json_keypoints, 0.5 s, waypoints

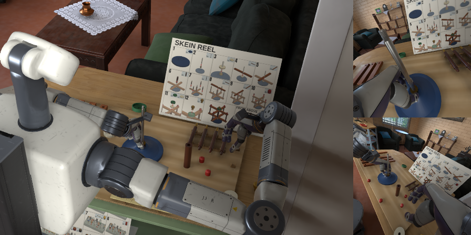R 457 -379 931, -21 27 -94, 79 62 0, 30, tips 14 24 125, 24 69 126, 7 69 125, -10 40 66, -22 39 59. L 491 -61 774, 17 -33 -93, -89 -45 0, 9, tips 15 -29 124, 16 -62 126, 6 -44 72, -10 -40 63, -21 -39 57. Base. Camera -631 -614 1928, 72 28 -64, 40 -92 6
{"right": {"points": [481.6, -411.5, 1044.0, 436.9, -394.6, 931.2, 476.1, -363.8, 931.3], "thumb": [14.5, 24.5, 124.7], "index": [23.7, 69.1, 125.5], "middle": [6.7, 69.5, 125.3], "ring": [-10.1, 40.2, 66.0], "little": [-21.5, 38.8, 59.5]}, "left": {"points": [470.9, -21.9, 885.4, 478.0, -67.9, 773.9, 503.5, -54.9, 773.9], "thumb": [15.1, -29.4, 124.0], "index": [15.9, -62.4, 126.1], "middle": [6.1, -43.7, 71.5], "ring": [-9.6, -40.0, 63.3], "little": [-21.2, -39.3, 57.1]}, "base": [0.0, 0.0, 0.000]}

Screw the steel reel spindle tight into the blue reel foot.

{"right": {"points": [481.2, -411.4, 1044.3, 436.5, -394.6, 931.4, 476.0, -363.6, 931.5], "thumb": [14.6, 24.5, 124.7], "index": [23.7, 69.8, 125.4], "ring": [-10.2, 40.3, 66.4], "little": [-20.7, 38.6, 59.7]}, "left": {"points": [510.5, -21.9, 883.9, 482.3, -58.0, 772.5, 500.4, -66.4, 772.4], "thumb": [16.2, -42.7, 120.3], "index": [18.2, -45.1, 120.0], "middle": [6.2, -43.8, 65.8], "ring": [-9.5, -40.0, 58.7], "little": [-20.7, -39.9, 53.2]}, "base": [0.0, 0.1, 0.000]}
